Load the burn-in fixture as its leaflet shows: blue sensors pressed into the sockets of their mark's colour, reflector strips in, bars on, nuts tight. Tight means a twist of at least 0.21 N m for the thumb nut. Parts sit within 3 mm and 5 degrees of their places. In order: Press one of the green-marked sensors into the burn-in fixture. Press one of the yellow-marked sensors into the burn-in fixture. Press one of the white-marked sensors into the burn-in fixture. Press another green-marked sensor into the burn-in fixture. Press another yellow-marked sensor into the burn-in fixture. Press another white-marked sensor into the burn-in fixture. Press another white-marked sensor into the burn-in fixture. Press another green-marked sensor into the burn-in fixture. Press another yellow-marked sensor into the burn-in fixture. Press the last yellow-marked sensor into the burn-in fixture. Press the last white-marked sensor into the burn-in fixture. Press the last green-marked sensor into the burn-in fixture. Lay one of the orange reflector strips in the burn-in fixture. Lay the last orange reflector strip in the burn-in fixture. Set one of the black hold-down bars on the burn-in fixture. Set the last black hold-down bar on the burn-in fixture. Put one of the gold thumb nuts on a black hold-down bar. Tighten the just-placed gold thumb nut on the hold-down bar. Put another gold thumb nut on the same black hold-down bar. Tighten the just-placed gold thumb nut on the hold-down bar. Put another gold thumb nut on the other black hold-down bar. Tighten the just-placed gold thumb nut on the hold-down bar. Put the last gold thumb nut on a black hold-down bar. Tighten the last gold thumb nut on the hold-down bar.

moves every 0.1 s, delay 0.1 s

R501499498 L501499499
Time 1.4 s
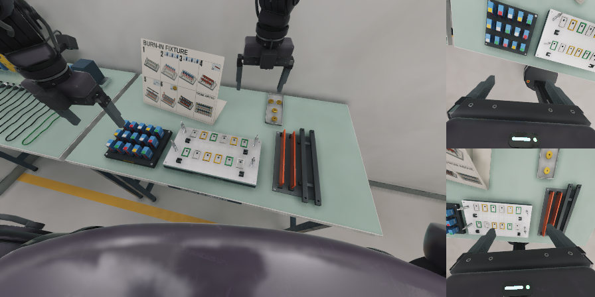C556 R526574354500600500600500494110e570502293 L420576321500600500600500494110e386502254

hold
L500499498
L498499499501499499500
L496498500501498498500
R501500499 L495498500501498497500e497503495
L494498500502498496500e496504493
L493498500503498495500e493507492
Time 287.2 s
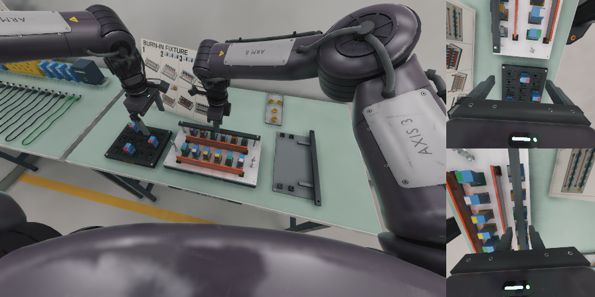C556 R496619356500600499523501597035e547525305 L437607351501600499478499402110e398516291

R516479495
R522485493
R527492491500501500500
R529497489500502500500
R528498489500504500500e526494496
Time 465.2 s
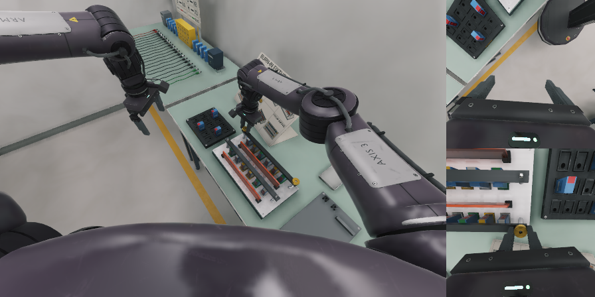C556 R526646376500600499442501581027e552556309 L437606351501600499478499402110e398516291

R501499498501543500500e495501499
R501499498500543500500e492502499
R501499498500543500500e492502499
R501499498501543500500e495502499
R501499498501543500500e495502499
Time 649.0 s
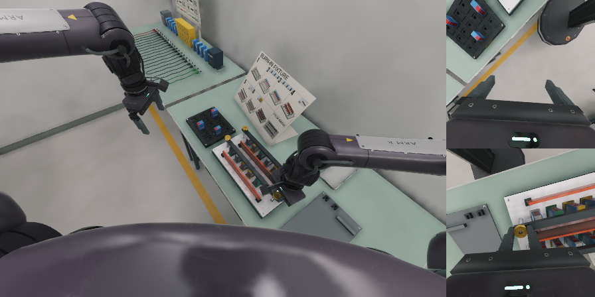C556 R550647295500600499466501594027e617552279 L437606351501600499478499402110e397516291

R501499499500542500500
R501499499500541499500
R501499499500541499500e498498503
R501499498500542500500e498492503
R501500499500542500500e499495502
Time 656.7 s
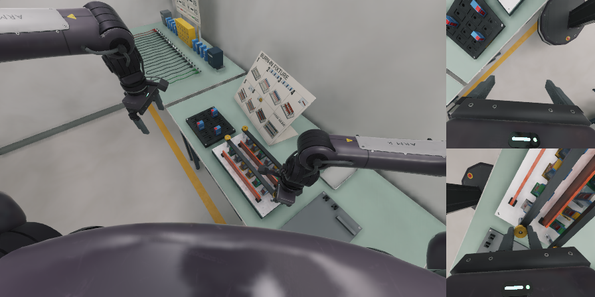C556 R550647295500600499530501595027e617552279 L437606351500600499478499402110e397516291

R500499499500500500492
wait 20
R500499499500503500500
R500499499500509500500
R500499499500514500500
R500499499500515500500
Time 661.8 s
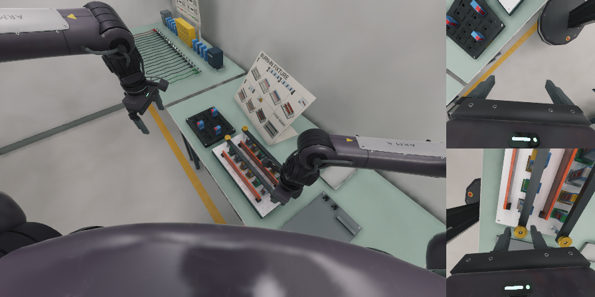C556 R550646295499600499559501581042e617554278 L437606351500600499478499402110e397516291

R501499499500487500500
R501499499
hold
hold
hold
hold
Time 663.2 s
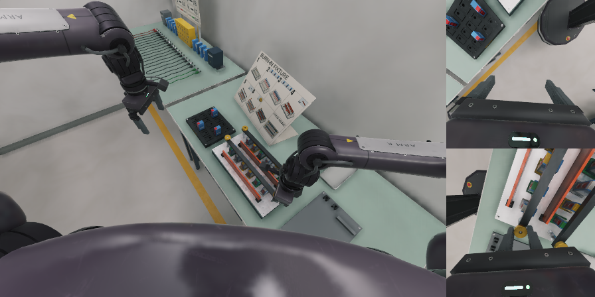C556 R550647295500600499545501589028e617554278 L437606351500600499478499402110e397516291

hold
R500499499500500500492
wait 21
R500499499500501500500
R500499499500505500500
R500500499500508500500
R500500499500509500500
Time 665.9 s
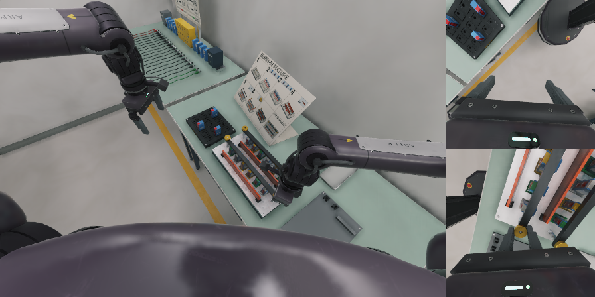C556 R550647295500600499548501588027e617554278 L437606351500600499478499402110e397516291

R500500499500510500500
R501499499500510500500
R501499499500510500500
R500499499500510500500
R500499499500499500500
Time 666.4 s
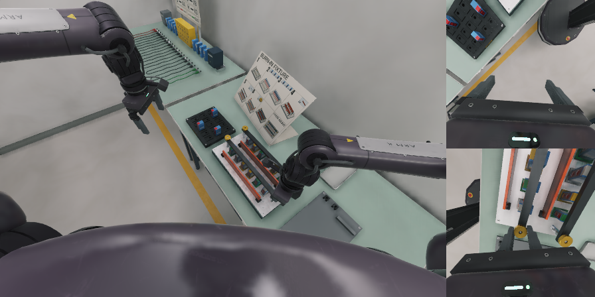C556 R550647295500600499562501579027e617554278 L437606351500600499478499402110e397516291

hold
hold
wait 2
R500500499500500500515
hold
hold
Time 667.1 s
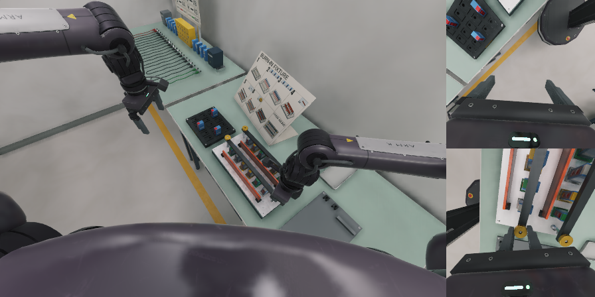C556 R550647295500600499562501579027e617555278 L437606351500600499478499402110e397516291

hold
hold
hold
hold
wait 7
R500495499
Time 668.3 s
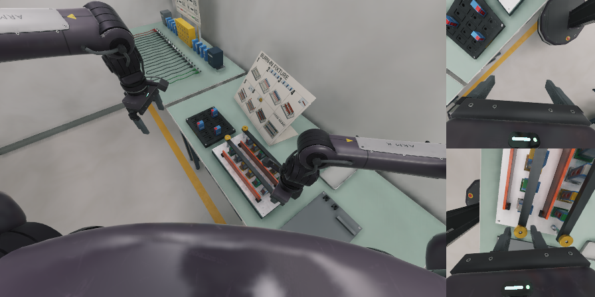C556 R550647295500600499562501579042e617555278 L437606351500600499478499402110e397516291

R500490499e500490502
R500484499e500482503
R500478499e499478503
R503472499e501473498
R508468500500500500510e505469491
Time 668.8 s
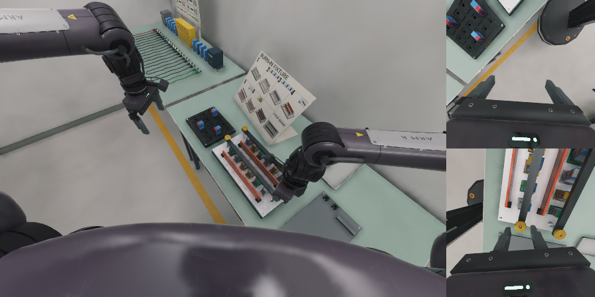C556 R550638295499600499562501579042e617548278 L437606351500600499478499402110e397516291

R519467502e510469479
R529468504500500500522e515475468
R536474505e518490462
R540479505500500500529
R539484505
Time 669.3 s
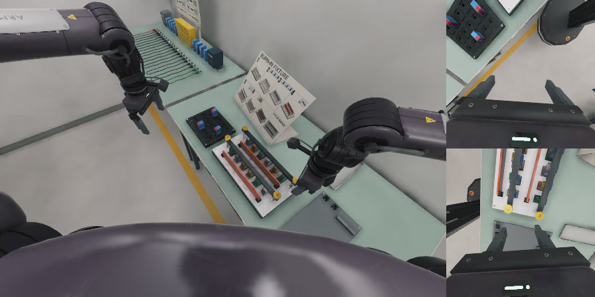C556 R564622298499600499562501579067e625535264 L437606351501600499478499402110e397516291

R536486505500500499513e508502472
R531488504e504493479
R525489503500500499511e502490484
R519492501e500491489
R514494501500500500512e500494493
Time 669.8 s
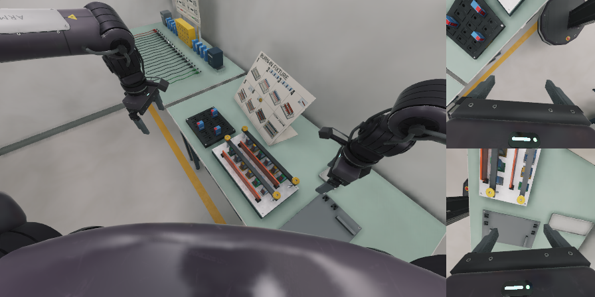C556 R581616300499600499562501579098e629535247 L437606352500600499478499402110e397516291

R509495501e499494498
R505497500e498493501
R502498499
hold
hold
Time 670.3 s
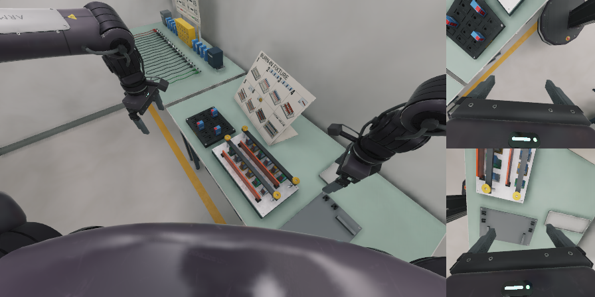C556 R585614301499600499562501579110e630534244 L437606352500600499478499402110e397516291

hold
hold
hold
hold
hold
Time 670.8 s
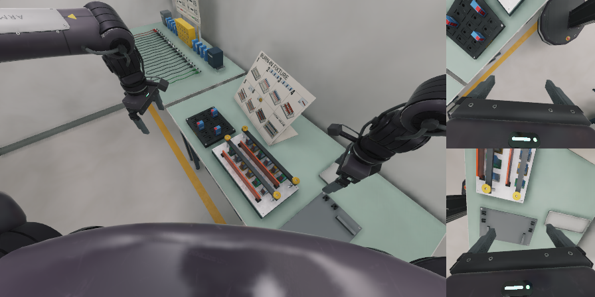C556 R585614301499600499562501579110e630534244 L437606352500600499478499402110e397516291

hold
hold
hold
hold
hold
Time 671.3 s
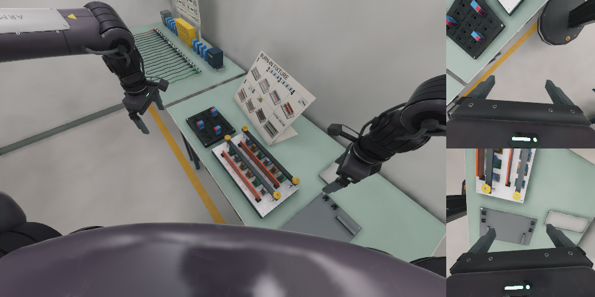C556 R585614301499600499562501579110e630534244 L437606352500600499478499402110e397516291

done
